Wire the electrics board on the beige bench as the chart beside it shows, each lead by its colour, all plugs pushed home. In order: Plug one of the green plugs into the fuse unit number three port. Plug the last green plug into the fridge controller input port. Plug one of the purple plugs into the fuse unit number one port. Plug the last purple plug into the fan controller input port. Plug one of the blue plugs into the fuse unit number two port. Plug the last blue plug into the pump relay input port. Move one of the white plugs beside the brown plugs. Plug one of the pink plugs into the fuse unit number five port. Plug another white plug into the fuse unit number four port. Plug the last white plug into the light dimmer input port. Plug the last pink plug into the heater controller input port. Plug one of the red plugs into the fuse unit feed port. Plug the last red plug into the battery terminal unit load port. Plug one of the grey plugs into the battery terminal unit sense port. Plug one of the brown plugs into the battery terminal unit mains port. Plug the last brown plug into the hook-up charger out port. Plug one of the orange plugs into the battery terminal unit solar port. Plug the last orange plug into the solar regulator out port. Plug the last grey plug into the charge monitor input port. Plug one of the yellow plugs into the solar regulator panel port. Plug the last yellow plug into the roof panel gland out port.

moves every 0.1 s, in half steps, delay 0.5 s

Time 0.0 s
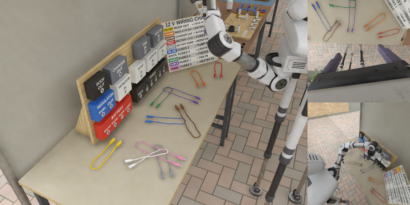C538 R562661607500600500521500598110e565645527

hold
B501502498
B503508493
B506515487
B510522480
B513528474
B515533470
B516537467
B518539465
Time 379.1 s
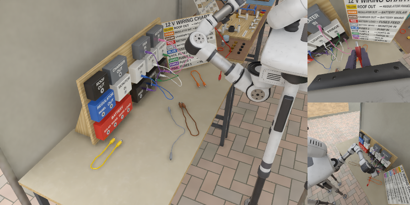C538 R573670640454574549573500569015e541653549

hold
hold
hold
hold
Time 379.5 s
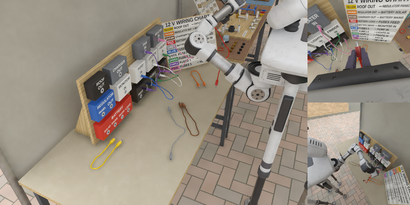C538 R573670640454574549573500568015e540654549

hold
hold
hold
hold
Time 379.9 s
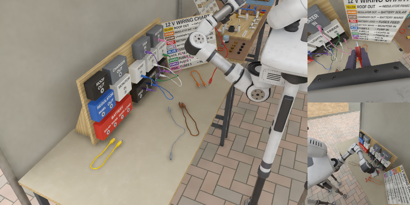C538 R573670640454574549573500568015e540654549

hold
hold
R493496488500498500500e494504495
R484490472
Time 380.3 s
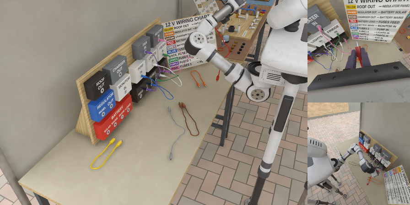C538 R573670640454574549573500568015e540654549

R472486456501496502500
R465484444501494502500
R463484440
R464482442500496500500e482510449
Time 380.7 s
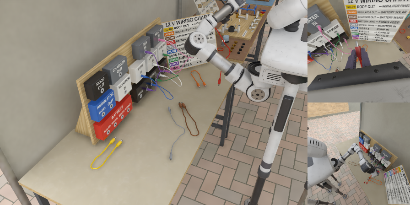C538 R573670640454574549573500568015e540654549

R464480442501494502500
R461478442501494502500
R460478440501494502500
R460480440501494502500
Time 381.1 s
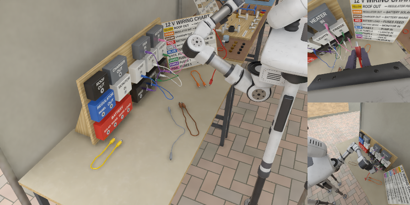C538 R567667630452573548571500570015e536655538

R460488440498492501500e497498430
R460494440498492501500e501496424
R459498438500492500500
R459498438500492500500e504506425
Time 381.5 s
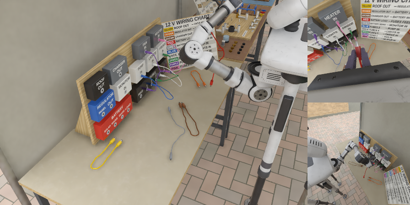C538 R560663619450573548569500572015e533656529

R459498438500492500500e512498419
R462498439500492500500
R460500440499492498500e511510434
R458502441499490498500e524500425
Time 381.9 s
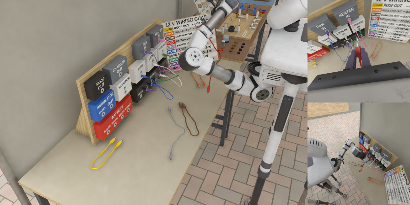C538 R551661606447572545565500576015e532657515

R460498440500490500500
R463496438500492500500e518516437
R460498437500492500500e529508428
R458500437498492501500e533506430
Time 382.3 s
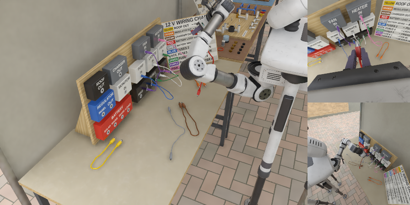C538 R542660592445572543561500579015e533658498

R459498438498492501500
R457496440500492500500
R456496438500490500500e537510442
R458498437500490500500e544502439
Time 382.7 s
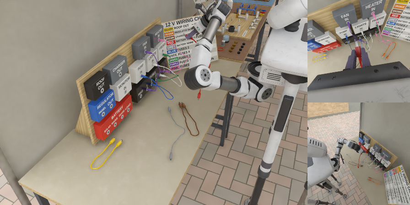C538 R533660579442572539555500583015e536661483

R459498438500492500500
R457500442499494498500
R452504446499492498500
R449504448499492498500
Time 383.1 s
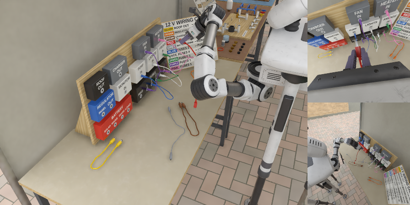C538 R524660566440572535551500586015e542664470

R450504450500494500500
R450506450500494500500
R450506450499494498500
R450504450499494498500
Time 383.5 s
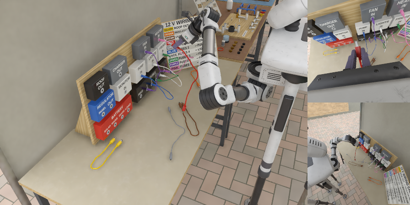C538 R515659553438572531545500589015e548667460

R450504447499494498500
R449504446500494500500
R448502447500494500500
R446504448499492498500
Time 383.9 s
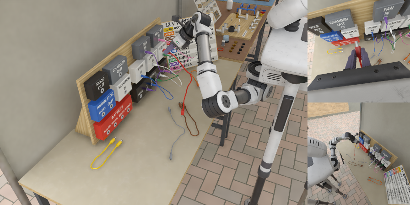C538 R504661542437573528541500591015e551673454

R448512451e499516496
R450520457498494497500
R452536473498496494500
R458550491497498492500
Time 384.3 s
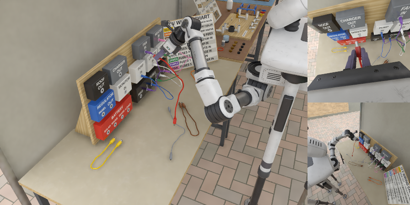C538 R492662531437574525537500593015e553676451

R469546498497500492500
R480534500498500494500
R492518499
R497506500
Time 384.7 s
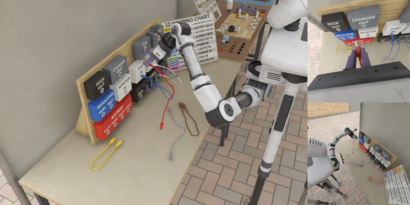C538 R481664520438575522533500594015e553679450

hold
hold
hold
hold
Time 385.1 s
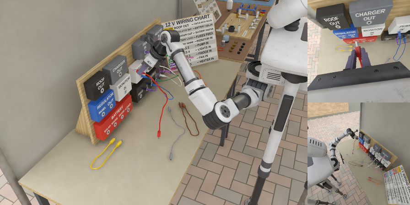C538 R474673519442579520532500595015e551683451

hold
hold
hold
hold
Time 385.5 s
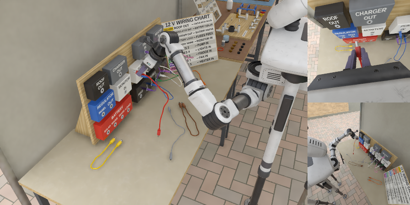C538 R473674519442579520532500595015e551683451

hold
hold
hold
hold
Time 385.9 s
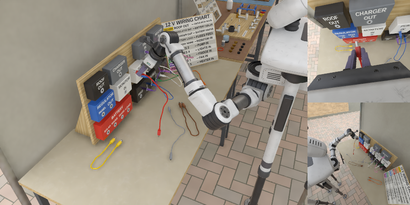C538 R473674519442579520532500595015e551683451

R502510506500500497500
R504522515502502496500
R505536526504502495500
R504544535504502495500
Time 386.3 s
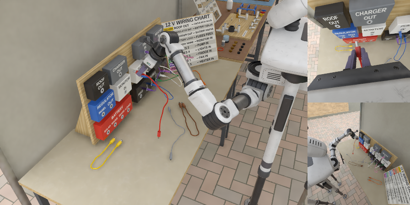C538 R473674519442579520532500595015e551683451

R504548539505504494500e482532513
R504550539505504494500
R504552535504502492500
R505550534504502492500
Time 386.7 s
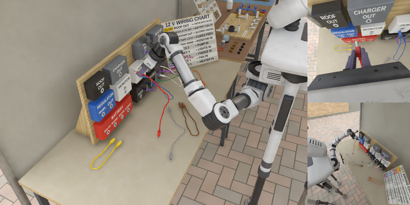C538 R474676521443579521533499594015e551684451

R504550535505504494500
R502552536505504494500
R503554538504504492500
R505552536506504491500
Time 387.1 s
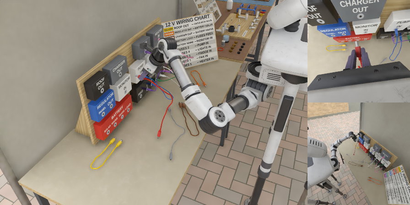C538 R475687529447581525535494594015e548691453

R508550534507504492500
R511550532507504492500
R512550533508504494500
R511550534508504494500
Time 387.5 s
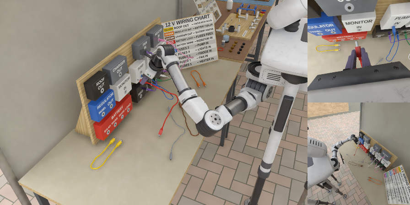C538 R475698536452583528536489593015e546696455

R508550531507504492500e495542514
R507550530507506492500
R507552530507506492500
R508552531507504492500
